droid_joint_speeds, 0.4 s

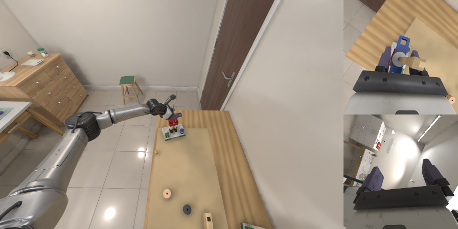R joints 139 6 9 103 143 -54 102, -157 -241 988, -85 49 -20, -41 -35 84, 94. L joints 65 44 -81 80 -101 34 -7, 675 228 237, 54 -46 -71, -65 -76 0, 44. Torso joints 489. Base. Head 25 51. Camera 229 32 832, 57 27 -78, 43 -90 0

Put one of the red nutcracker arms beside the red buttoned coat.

[0.00, 0.00, 0.00, 0.00, 0.00, 0.00, 0.00, 0.00, 0.00, 0.16, 0.01, 0.23, -0.08, 0.03, 0.13, 0.53, 0.000, 0.000, 0.000, 0.000, 0.00, 0.00]
